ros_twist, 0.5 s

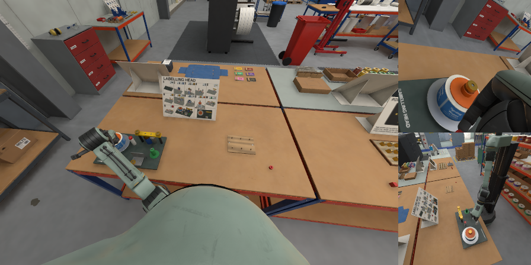R 421 521 136, 0 -1 -100, 77 63 0, 7, tips 20 38 148, 21 73 150, 8 54 76, -14 51 68. Base. Head 7 52. Camera 104 11 769, 61 8 -79, 12 -99 0

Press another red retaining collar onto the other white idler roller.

twist: {linear: {x: -0.004, y: 0.007, z: -0.024}, angular: {x: 0.00, y: 0.00, z: 0.00}}
gripper: {position: 0.000}
thumb: {thumb_x: 0.000, thumb_y: 0.000, thumb_z: 0.000}
index: {index_x: 0.000, index_y: 0.000, index_z: 0.000}
middle: {middle_x: 0.000, middle_y: 0.000, middle_z: 0.000}
ring: {ring_x: 0.000, ring_y: 0.000, ring_z: 0.000}
cmd_vel: {linear: {x: 0.000, y: 0.000}, angular: {z: 0.000}}
head: {pan: 0.00, tilt: 0.00}
